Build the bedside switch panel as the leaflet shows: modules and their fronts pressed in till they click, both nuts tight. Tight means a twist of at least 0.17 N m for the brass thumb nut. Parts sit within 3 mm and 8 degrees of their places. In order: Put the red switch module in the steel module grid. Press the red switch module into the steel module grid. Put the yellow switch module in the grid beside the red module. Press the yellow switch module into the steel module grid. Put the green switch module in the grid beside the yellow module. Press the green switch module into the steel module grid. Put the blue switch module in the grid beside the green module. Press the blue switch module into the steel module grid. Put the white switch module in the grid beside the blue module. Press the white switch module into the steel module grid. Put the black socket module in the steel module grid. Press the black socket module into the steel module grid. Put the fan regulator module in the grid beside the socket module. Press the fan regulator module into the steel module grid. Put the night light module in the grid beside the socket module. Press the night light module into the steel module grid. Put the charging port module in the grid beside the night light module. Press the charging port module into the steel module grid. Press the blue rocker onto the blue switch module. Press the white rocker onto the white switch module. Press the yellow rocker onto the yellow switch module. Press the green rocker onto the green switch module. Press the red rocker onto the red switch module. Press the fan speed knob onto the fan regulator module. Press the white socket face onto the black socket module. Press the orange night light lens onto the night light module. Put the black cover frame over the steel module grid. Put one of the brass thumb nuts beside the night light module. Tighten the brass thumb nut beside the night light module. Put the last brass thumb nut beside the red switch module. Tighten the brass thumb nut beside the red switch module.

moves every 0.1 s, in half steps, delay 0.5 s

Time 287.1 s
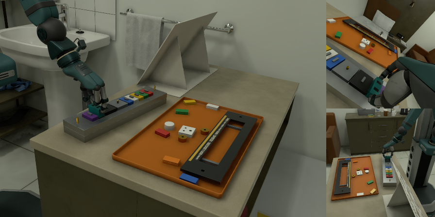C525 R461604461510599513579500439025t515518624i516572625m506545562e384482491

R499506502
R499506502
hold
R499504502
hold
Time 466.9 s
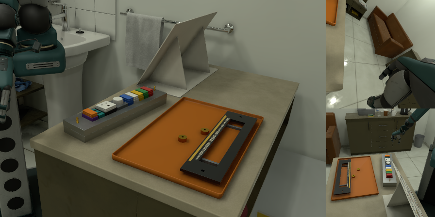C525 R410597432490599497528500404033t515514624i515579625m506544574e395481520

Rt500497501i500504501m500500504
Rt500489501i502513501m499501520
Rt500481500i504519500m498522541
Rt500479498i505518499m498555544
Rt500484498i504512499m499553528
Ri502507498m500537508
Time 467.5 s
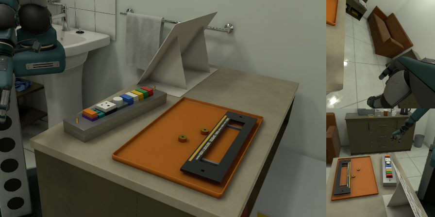C525 R410597432490599497528500404033t515514624i515580625m506544575e395481520

Ri501503499m500517499
Rm500508499
hold
hold
Rm500501500
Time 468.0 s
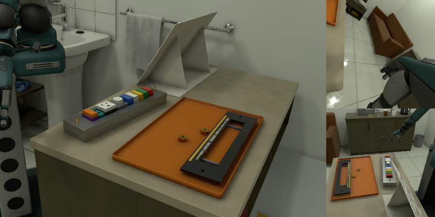C525 R410597432490599497528500404095t515489623i520603625m504595626e395481520

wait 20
R502500501
R506500501
R513500501500498500500
R517500501
R523500501501496498500
R531500504501496498500
R537500505501494498500
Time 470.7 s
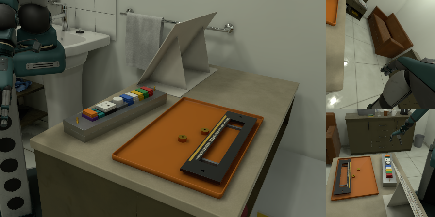C525 R410597432490599497528500404096t515488623i521605625m504606625e395481520

R542502505501492498500
R550502504501492498500
R556500506502492496500
R560500506502492496500
R565502506500490496500
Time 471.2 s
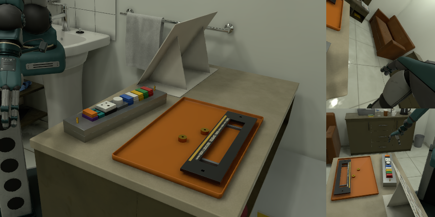C525 R416598432491600497531500405096t515488623i521605625m504606625e396481520

R571502506502488496500
R577500507502488496500
R580500506502488496500
R581502508502488496500
R585502510502488496500
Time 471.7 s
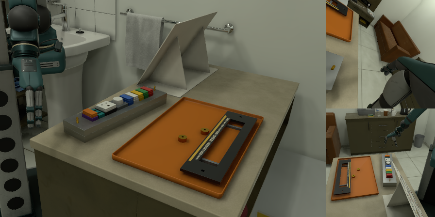C525 R429598434494600497538500408096t515488623i521605625m504606625e400482519

R586502513502486496500
R589502510501486498500
R593500507501486498500
R594500505501486498500
R595502508499486497500
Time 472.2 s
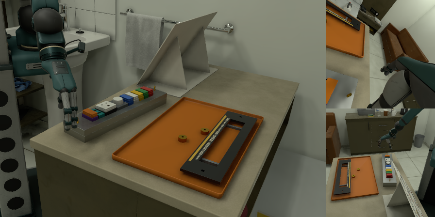C525 R449598435496600498548500412096t515488623i521605625m504606625e406484517

R595504508499486497500
R595504506501486498500
R595504506500486500500
R594502509498486499500
R593502511498486499500
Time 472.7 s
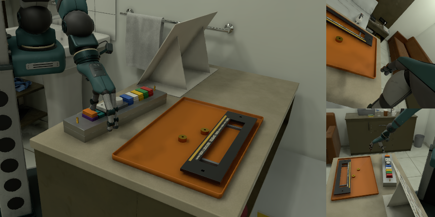C525 R470599437498600499558501419096t515488623i521605625m504606625e415487513

R592500513498486499500
R592502513498486499500
R590502512498486499500
R587500511498486499500
R582498511497488501500
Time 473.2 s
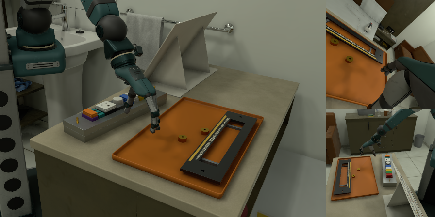C525 R497599438498600499569500428096t515488623i521605625m504606625e426494510

R578500511497488501500
R573504512497488501500
R566510513497490501500
R559516510497490501500
R555518508497490501500
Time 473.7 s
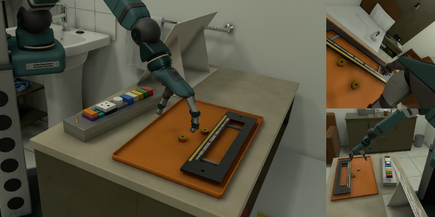C525 R519600441498600498578500437096t515488623i521605625m504606625e437503508

R551518509498492499500
R546518509496492498500
R542516509498492499500
R537514505497494501500
R532514503498494499500
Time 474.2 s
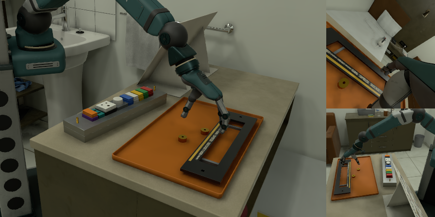C525 R538602444496600496584501446096t515488623i521605625m504606625e447514507

R524512504498496499500
R518508503498496499500
R513506501
R509502499
R504502500500500500500
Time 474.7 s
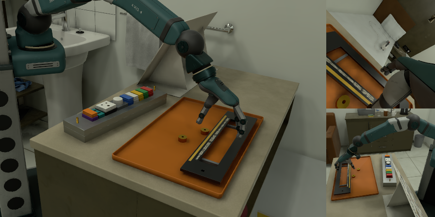C525 R550607445496600494588500452096t515488623i521605625m504606625e454524506

hold
hold
hold
hold
hold
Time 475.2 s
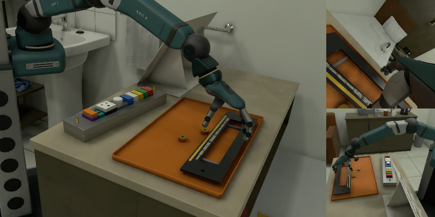C525 R553608445496600493589500454096t515488623i521605625m504606625e457530506

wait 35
R498502499
R497506497498500499500
R497508497
R500510500
R499512502
R500512500
R500512500
R500512500
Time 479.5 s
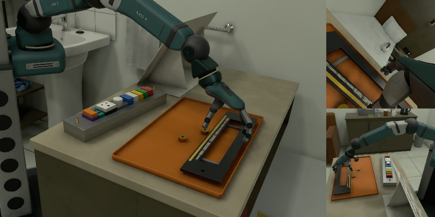C525 R553609445497600492589499454096t515488623i521605625m504606625e457530505

R500510500
R499508502
R499508502
R500506500
R498506499
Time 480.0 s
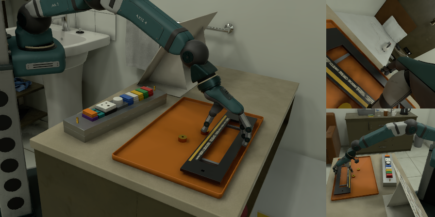C525 R553612445497600492589499454096t515488623i521605625m504606625e457531505

R497506501
R497506503
hold
R497504501
R497506501
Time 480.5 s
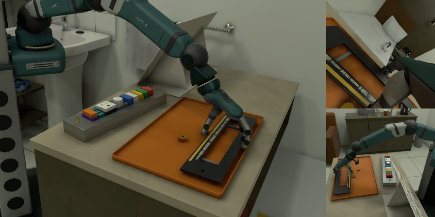C525 R553614445497600492589499454096t515488623i521605624m504606625e458532505

hold
R500500500500500500500
Ri501498501
hold
hold
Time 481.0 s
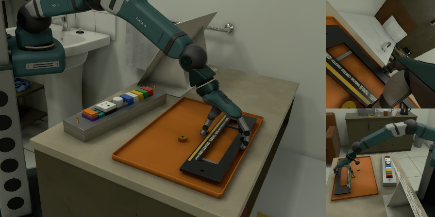C525 R553615445497600492589498454096t515488623i521607624m504607625e458532505

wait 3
R498500499
hold
R497502501
hold
hold
R500502500i499499500
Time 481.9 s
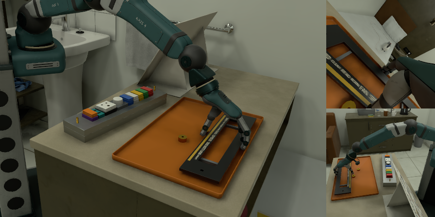C525 R553615445498600492589498454096t515488623i522606624m504607625e457531505

hold
hold
hold
hold
Rt500510501i500495501m500495500
hold
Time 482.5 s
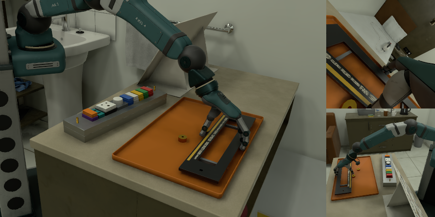C525 R552616445498600492589498454096t515488623i521605624m504607625e457531505

Rt500505501i500497501m500495500
Rt500509502i500492502m500498500
Rt500523503i500482504m500492501
Rt501538501i500474503m500488501
Rt502543500i499472503m500486501
Ri499472503
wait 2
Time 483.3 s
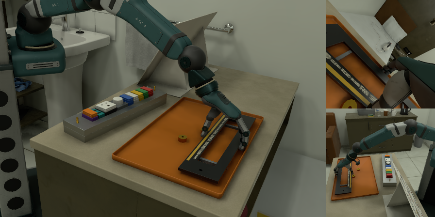C525 R552616445498600492589498454096t515492623i521603625m504604625e457531505

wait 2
R500500500
R500498500
R500496500
R500492500
R500486500
R500482500
R499482502
R499482502
R500482500
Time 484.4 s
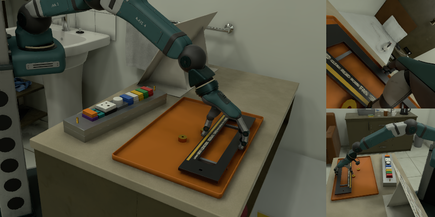C525 R552615445497600492589499454094t515493624i521602625m504603625e457531505

R501480498
R501484498
R502488501
R502492501
hold
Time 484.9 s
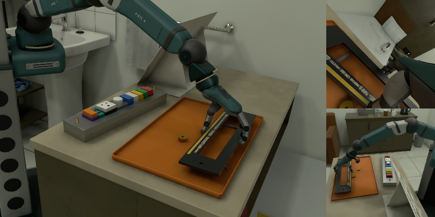C525 R552611446497600492589498454094t515493624i521602625m504603625e457529506

hold
hold
hold
hold
hold
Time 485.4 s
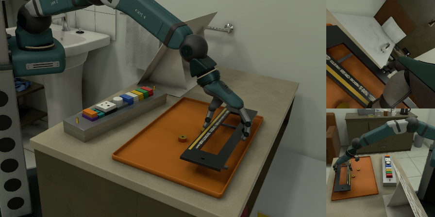C525 R553608445498600492589498454094t515493624i521602625m504603625e456528506

hold
hold
hold
R499498502t501542499m501487501
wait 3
R499498502
R497494503
R494490504
R491484505
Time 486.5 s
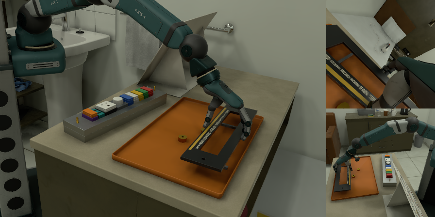C525 R552608445498600492589498454094t515494624i521603625m505603625e456528506

R489480506
R486476507
R481474509
R478472510500502500500
R470476515
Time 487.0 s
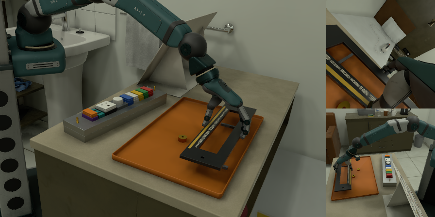C525 R552607446498600492589498454094t515494624i521603625m505603625e456526506

R462482518500502500500
R456488521503504499500
R454492522
R449498522502504501500t503541500m500485501
R447500523
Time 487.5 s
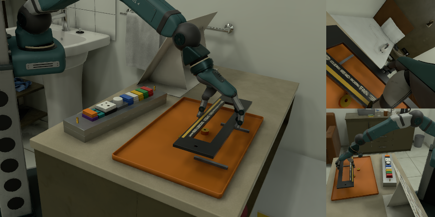C525 R547601448498600492589498454094t515494624i521603625m505603625e452518508

R442500525502504501500
R439498526502504501500
R439496526502504501500
R441496527502504501500
R440496529502506501500
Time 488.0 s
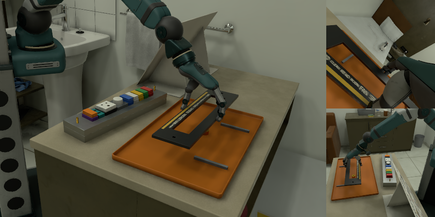C525 R535599454498600493587498451094t515494624i521603625m505603625e445506512

R437496530502506501500
R437498530502504501500
R440502529502504501500
R440500529502504501500
R438498528502504501500
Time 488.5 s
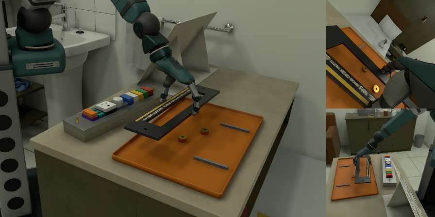C525 R519599461499600494585498448094t516493624i521602625m505603626e435496517

R442496525502504501500
R444498524502504501500
R448500521502504501500
R448500521502504501500
R452500521
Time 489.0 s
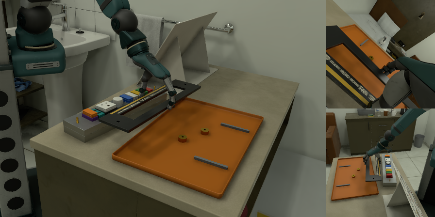C525 R502599469499600495583498444094t516493624i521602625m505603626e426488523

R456500522500502500500
R461500520500502500500
R465502516502502501500
R470508513501502503500
R476512511
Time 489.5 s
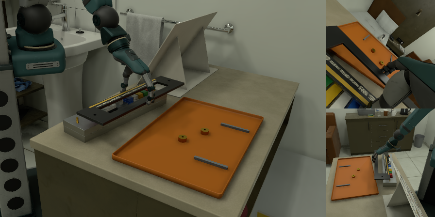C525 R488599475499600496581499441094t516493624i521602625m505603626e416482529

R483512508
R489512506
R495510502
R497506501
R497502501
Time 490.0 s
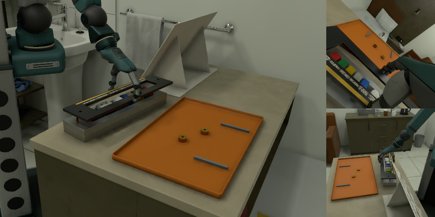C525 R478600480498600496580499440094t516493624i521602625m505603626e411480532

hold
Rt501541499m500486500
hold
hold
hold
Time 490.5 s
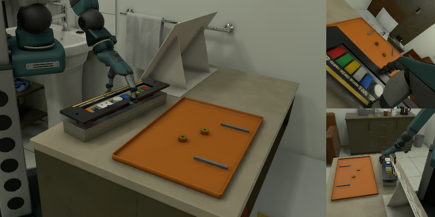C525 R476602481498600496580499440094t516493624i521602625m505603626e411480532

hold
R501500503
R501502503
R500502500502502501500
R500502500
R500502500
hold
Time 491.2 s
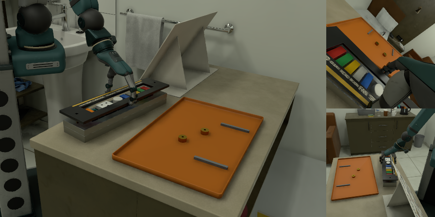C525 R476603481498600496580499440094t515494624i521602625m504603625e411480532

hold
hold
hold
hold
R503498499
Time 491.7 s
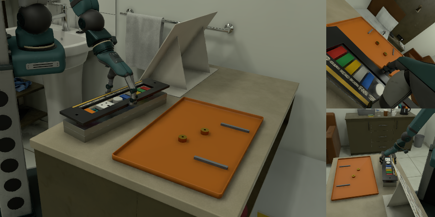C525 R476603481498600497579500439094t515494624i521602625m504603625e412480532

R503498499500498500500
hold
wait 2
R500500500
R500500500498498499500
hold
